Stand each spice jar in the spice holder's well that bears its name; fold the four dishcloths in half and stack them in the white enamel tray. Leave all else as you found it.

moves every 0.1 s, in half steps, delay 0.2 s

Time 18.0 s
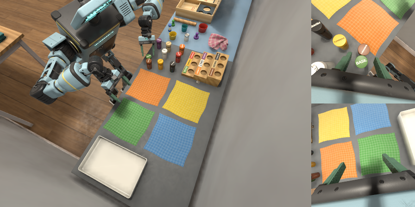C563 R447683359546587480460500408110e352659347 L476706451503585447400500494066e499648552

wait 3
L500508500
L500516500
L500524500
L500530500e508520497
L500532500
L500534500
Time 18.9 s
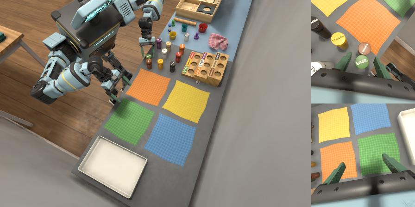C563 R447683359546587480460500408110e352659347 L476711451503585447400500494066e500651551

L500534500
L501532502
L501524502
L498516501
hold
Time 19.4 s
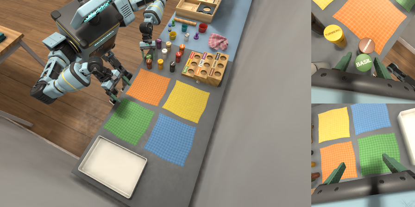C563 R447683359546587480460500408110e352659347 L476719451503585447400500494066e501654550

L500502500
hold
hold
L500500500500500500460
L500500500500500500460
L500500500500500500460
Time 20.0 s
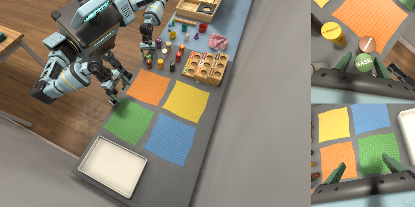C563 R447683359546587480460500408110e352659347 L476720451503585447400500494066e502655549

L500500500500500500460
L500500500500500500490
L500500500500500500490
L500500500500500500490
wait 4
L500484503
L499464506
L498444504
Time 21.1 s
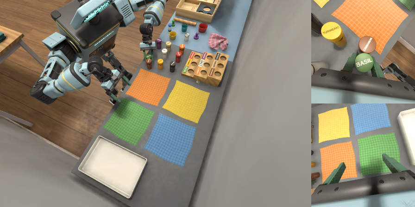C563 R447683359546587480460500408110e352659347 L476720451503585447400500494041e501654550

L498430504e488476514
L500422503
L503422500
L510426497500498500500
L523438494500494500500
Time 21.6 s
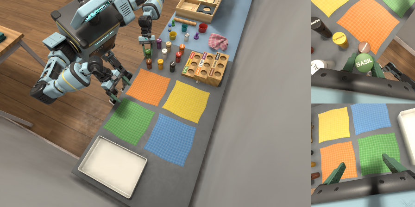C563 R447683359546587480460500408110e352659347 L476703452503585447400500494041e498647554

L544460486500488500500
L564482479500482500500e503498488
L576494475500478500500e507504483
L581500476500476500500
L581500476499474498500
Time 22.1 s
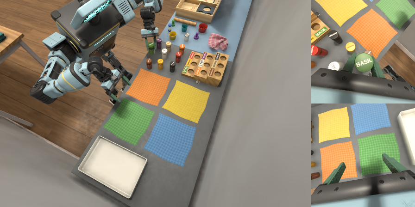C563 R447683359546587480460500408110e352659347 L487692449509585448401500483041e498644552

L580500474499474498500
L580500474499476498500
L578502475500476500500e508500470
L581500476500476500500e509502464
L581498476499476498500e506498461
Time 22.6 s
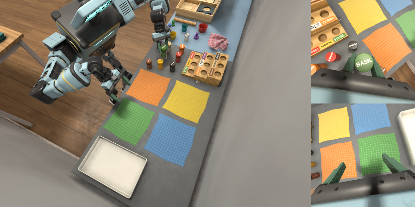C563 R447683359546587480460500408110e352659347 L506692442519585451407500463041e499643547

L580498477499476498500e506500461
L580498477500476500500
L580498477500476500500
L580498477499476498500
L580500477499474498500
